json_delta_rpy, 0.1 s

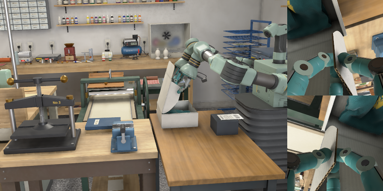R 580 -135 202, 50 2 -86, 16 98 11, 0, tips 0 -14 144, 5 -1 147, -5 -1 147. L 579 39 200, 50 -1 -86, -16 98 -11, 0, tips 0 13 145, 5 0 146, -4 -1 146. Base. Camera 859 1611 622, -6 -96 -27, -100 7 -3

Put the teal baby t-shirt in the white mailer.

{"right": {"position": {"x": -0.8, "y": 0.2, "z": -2.1}, "rotation": {"roll": 0.1, "pitch": -0.8, "yaw": -0.4}, "grip": 0.21}, "left": {"position": {"x": -1.0, "y": -0.3, "z": -1.2}, "rotation": {"roll": 0.2, "pitch": -0.8, "yaw": 0.0}, "grip": 0.21}}
